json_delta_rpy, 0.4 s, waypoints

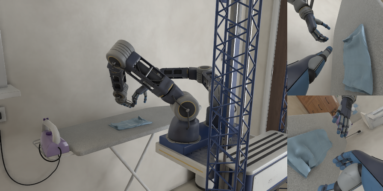R 783 -59 993, 15 4 -99, 9 99 5, 60, tips 13 3 104, 18 75 105, 4 76 105, -11 76 102. L 694 150 980, 28 10 -95, -62 78 -10, 25, tips 47 -87 62, 22 -121 81, 4 -129 85, -15 -121 82. Camera -619 1012 1498, 76 -60 -25, -62 -79 0

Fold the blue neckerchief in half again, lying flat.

{"right": {"position": {"x": -15.3, "y": -52.9, "z": 63.5}, "rotation": {"roll": 0.0, "pitch": 0.1, "yaw": 0.0}, "thumb": {"thumb_x": 0.0, "thumb_y": -0.3, "thumb_z": 0.0}, "index": {"index_x": 0.0, "index_y": 0.2, "index_z": 0.0}, "middle": {"middle_x": 0.0, "middle_y": 0.3, "middle_z": 0.0}, "ring": {"ring_x": 0.0, "ring_y": 0.3, "ring_z": 0.0}}, "left": {"position": {"x": -15.4, "y": 25.7, "z": 74.2}, "rotation": {"roll": -0.1, "pitch": 0.1, "yaw": 0.0}, "grip": 0.30, "thumb": {"thumb_x": 0.3, "thumb_y": 0.4, "thumb_z": -0.2}, "index": {"index_x": 0.0, "index_y": 0.5, "index_z": 0.3}, "middle": {"middle_x": 0.0, "middle_y": 0.0, "middle_z": 0.1}, "ring": {"ring_x": -0.1, "ring_y": -0.1, "ring_z": -0.2}}}
